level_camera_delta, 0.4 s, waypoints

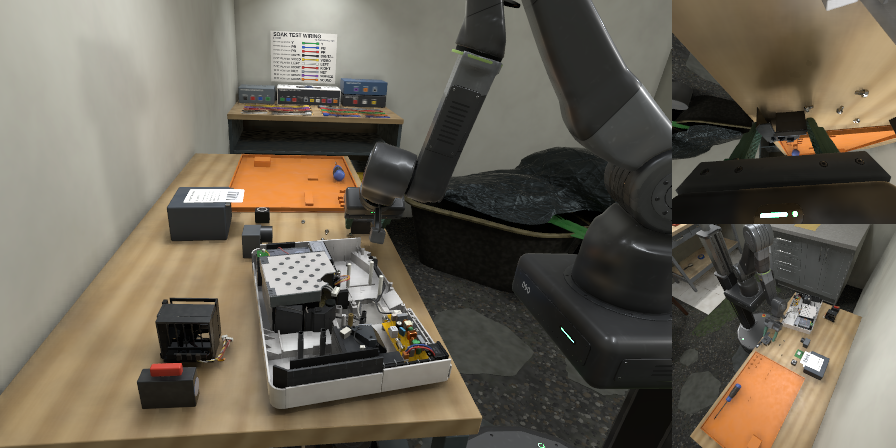R 81 352 793, -6 74 67, -100 0 -8, 63. Camera 379, 2 41 91, 100 -5 0

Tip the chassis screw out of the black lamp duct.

R500501500501500500515
